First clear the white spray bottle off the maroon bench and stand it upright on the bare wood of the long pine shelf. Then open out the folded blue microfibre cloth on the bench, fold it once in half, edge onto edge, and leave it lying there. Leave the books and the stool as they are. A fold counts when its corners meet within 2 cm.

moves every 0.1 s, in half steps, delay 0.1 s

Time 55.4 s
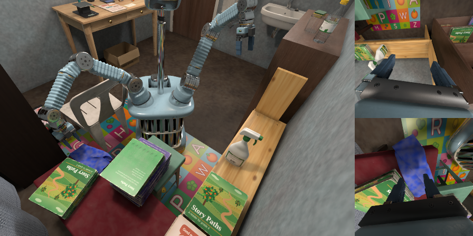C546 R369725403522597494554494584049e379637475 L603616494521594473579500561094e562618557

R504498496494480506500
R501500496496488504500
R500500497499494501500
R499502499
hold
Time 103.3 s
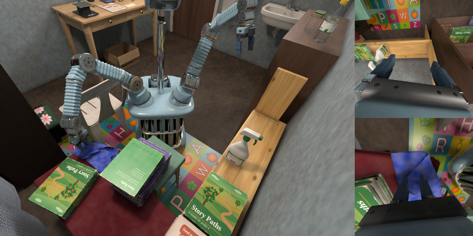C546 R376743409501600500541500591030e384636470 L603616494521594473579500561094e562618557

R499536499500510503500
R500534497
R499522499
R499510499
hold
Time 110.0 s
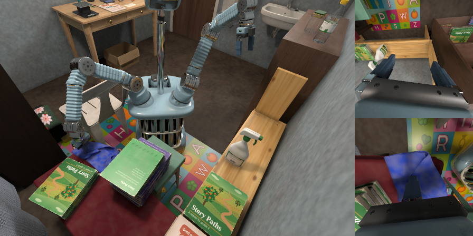C546 R376749409500600500547500589000e384639466 L603616494521594473579500561094e562618557

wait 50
R499504499500500500530
hold
hold
hold
hold
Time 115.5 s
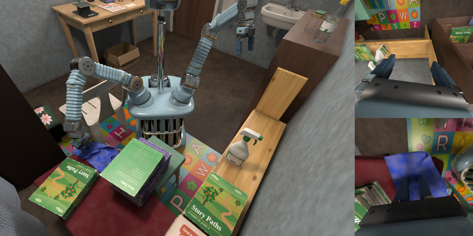C546 R376749409500600500547500589030e384639467 L603616494521594473579500561094e562618557

hold
R501504501
R503506506
R503506506500500500492
hold
hold
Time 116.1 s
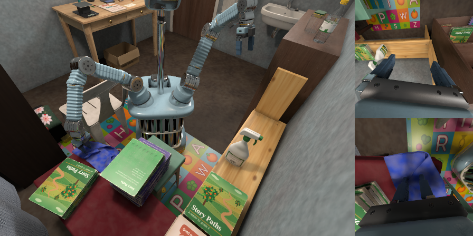C546 R377750410500600500547500589030e384638467 L603616494521594473579500561094e562618557

hold
hold
hold
R499504499500500500492
hold
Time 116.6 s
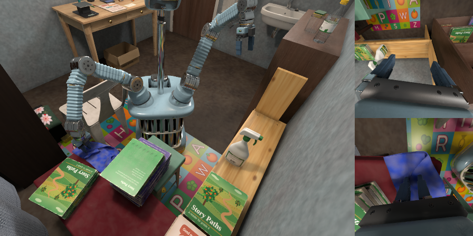C546 R377750410500600500547500589022e384638467 L603616494521594473579500561094e562618557

hold
hold
R499504499500500500494
hold
hold
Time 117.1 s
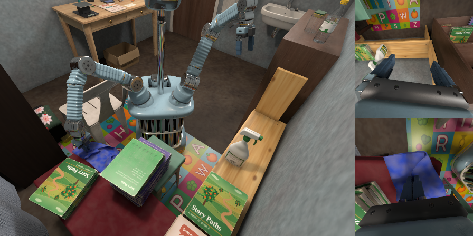C546 R377750410500600500547500589007e384638467 L603616494521594473579500561094e562618557

hold
R500504497501500499495
hold
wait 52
R499504499500500500532
hold
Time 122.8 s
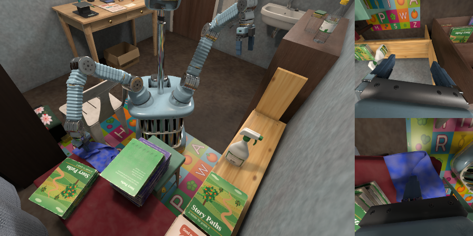C546 R377750410500600500547500589000e384638467 L603616494521594473579500561094e562618557

hold
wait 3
R499506499
hold
R497506500500500500490
hold
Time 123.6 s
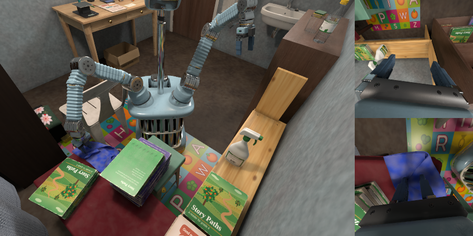C546 R377750410500600500547500589032e384638467 L603616494521594473579500561094e562618557

hold
hold
R499506499500500500493
hold
hold
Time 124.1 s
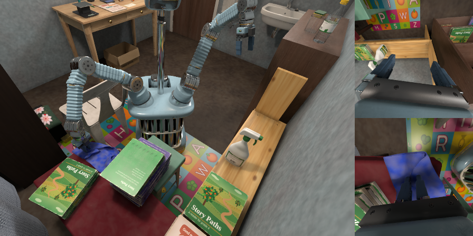C546 R376750410500600500547500589015e384638467 L603616494521594473579500561094e562618557

hold
R500506497500500500493
hold
hold
hold
R499504499500500500495
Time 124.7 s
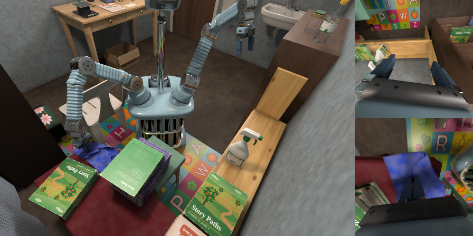C546 R376750410500600500547500588007e384638467 L603616494521594473579500561094e562618557

hold
hold
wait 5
R497486503500490500500
R497466509500482500500
R497450517500476500500
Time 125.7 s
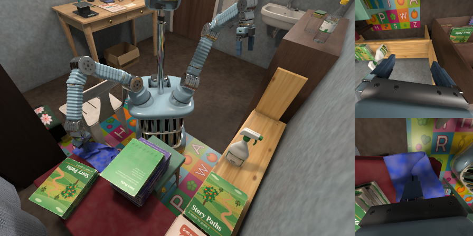C546 R376749410500600500544500590002e384638468 L603616494521594473579500561094e562618557

R497448525501470499500
R499454535501466499500
R498466542501464499500
R499478547500464500500
R502490549500462500500
